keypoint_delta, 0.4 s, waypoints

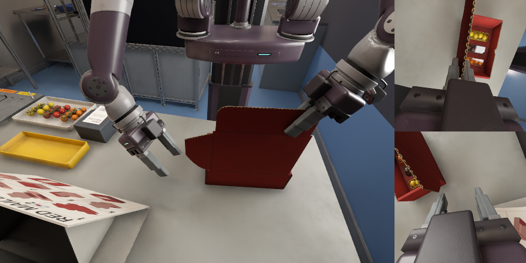R -70 358 280, 56 80 -21, -37 1 -93, 59. L 215 266 302, -43 90 4, 8 -1 100, 10. Base. Camera 527, 0 68 74, 100 0 0

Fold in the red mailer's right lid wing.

R515499500499502499498501500 L496501502501500489503499509 B500500500
